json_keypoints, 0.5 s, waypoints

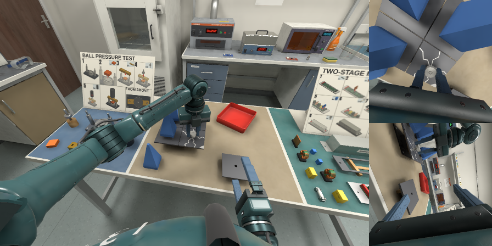R 363 -106 109, 98 17 -4, 4 0 100, 110. L 528 59 83, 1 0 -100, 34 -94 0, 26. Base. Camera 111 15 515, 73 14 -67, 18 -98 0
{"right": {"points": [245.3, -127.1, 113.9, 360.8, -106.5, 44.3, 365.9, -106.1, 174.2]}, "left": {"points": [526.3, 59.0, 203.2, 535.6, 37.0, 83.3, 519.6, 80.6, 83.1]}, "base": [0.0, 0.0, 0.000]}

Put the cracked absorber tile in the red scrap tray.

{"right": {"points": [245.7, -127.4, 114.2, 361.4, -106.8, 44.9, 366.1, -105.7, 174.8]}, "left": {"points": [526.4, 59.0, 221.2, 534.8, 39.3, 101.3, 520.5, 78.3, 101.1]}, "base": [0.6, 0.3, 0.000]}
